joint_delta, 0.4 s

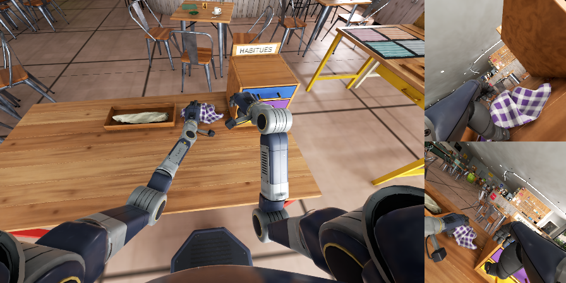R joints -13 20 11 114 5 -71 -8, 554 -143 222, 42 8 -91, 89 16 43, 49, tips 14 15 125, 21 78 125, 4 79 126, -13 80 122, -27 82 109. L joints -15 37 -11 39 -110 -13 119, 734 7 48, 68 -12 -72, -71 12 -69, 80, tips 15 1 125, 22 -94 126, 4 -94 126, -13 -94 122, -27 -93 108. Torso joints 591. Base. Head -6 54. Camera 106 -8 662, 58 -6 -81, -10 -100 0

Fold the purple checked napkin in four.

R500500500500500500500501t500500500i500499500m500500500r500499500l500500500 L513523466466481491547499t500500500i500500500m500500500r500500500l499498499 B500500500
